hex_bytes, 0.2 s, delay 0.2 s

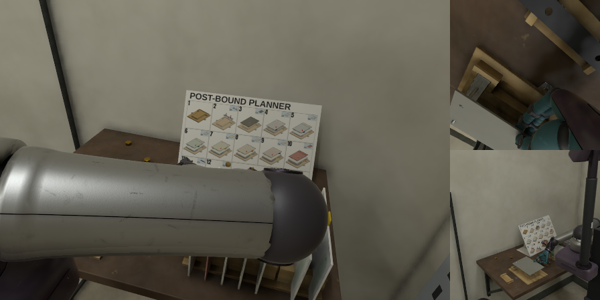R -248 519 549, -97 5 23, 4 100 -5, 0, tips 14 40 123, 22 52 125, 5 52 125, -10 43 56, -22 42 51. Base. Camera 592, 4 53 84, 100 -7 0

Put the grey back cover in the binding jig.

800800800800800800FF7800800800800800800800800800800800800800800800800800800
